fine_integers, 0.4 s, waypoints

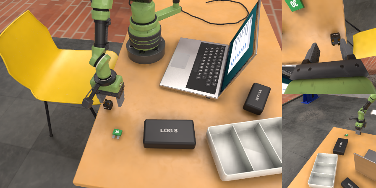R 206 -272 51, 0 1 -100, -75 -66 0, 60. Camera 679 -388 614, -58 29 -76, 52 85 -8
20641,-27182,5078,-28574,12941,27,6005

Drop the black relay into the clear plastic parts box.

20431,-27472,4699,-28666,13089,86,6005
